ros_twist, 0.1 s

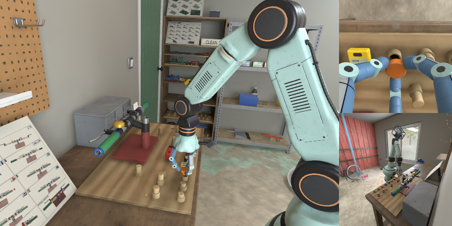R 317 -205 941, -2 -1 -100, 50 87 -2, 25, tips 0 -20 146, 18 10 146, -19 11 147. Base. Camera 272 495 1410, 15 -93 -34, -98 -18 5

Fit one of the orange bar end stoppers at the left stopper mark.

twist: {linear: {x: 0.126, y: 0.082, z: 0.100}, angular: {x: -0.48, y: 0.74, z: 0.36}}
gripper: {position: 0.011}
thumb: {thumb_x: 0.000, thumb_y: 0.000, thumb_z: 0.000}
index: {index_x: 0.000, index_y: 0.000, index_z: 0.000}
middle: {middle_x: 0.000, middle_y: 0.000, middle_z: 0.000}
cmd_vel: {linear: {x: 0.000, y: 0.000}, angular: {z: 0.00}}
